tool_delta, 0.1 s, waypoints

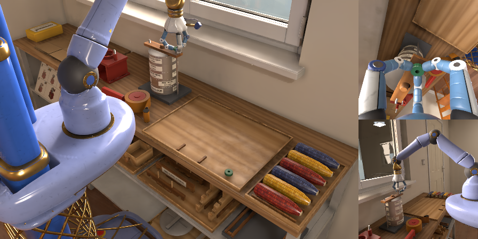R -22 623 1325, 1 100 0, -71 0 -70, 22, tips 0 -20 131, 16 8 130, -16 8 130. Base. Camera 1591, -1 59 81, 100 2 0

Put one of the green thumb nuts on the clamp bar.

R500500502499500501485t500509494i489493493m515493489 B500500500
